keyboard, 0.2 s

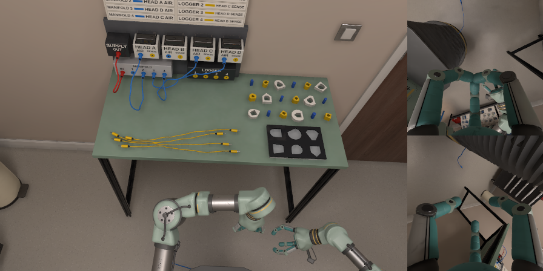R 375 1359 335, -77 64 2, -64 -77 2, 59, tips 0 -38 147, 33 19 147, -32 19 147. L 210 1146 341, 0 100 0, 3 0 100, 0, tips 0 3 132, 9 -6 131, -9 -6 131. Base. Camera 2035, 4 85 53, 100 -5 0

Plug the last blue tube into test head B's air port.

R> d1 f6 x1 L> f7 x1
